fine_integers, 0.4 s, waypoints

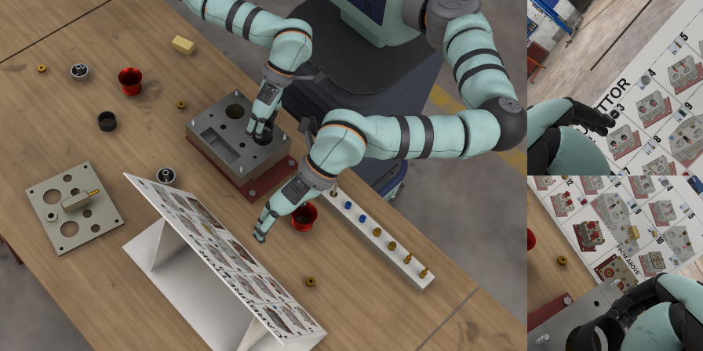R 432 80 939, 0 0 -100, 98 20 0, 34, tips 14 13 104, 18 60 105, 4 60 105. L 616 306 1091, 0 -1 -100, -100 4 0, 81, tips 13 10 103, 18 -89 104, 3 -90 105. Base. Camera 1048 630 2143, -38 -33 -86, -73 68 6
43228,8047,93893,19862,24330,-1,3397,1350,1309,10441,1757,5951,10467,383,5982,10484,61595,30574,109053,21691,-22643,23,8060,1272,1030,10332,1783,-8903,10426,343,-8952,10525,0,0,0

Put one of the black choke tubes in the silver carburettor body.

43298,8102,92524,19863,24338,10,1943,1439,2617,10236,1756,5171,10310,376,5513,10365,61603,30559,109049,21696,-22647,12,8060,1269,1030,10332,1784,-8903,10426,343,-8952,10525,16,-22,-4
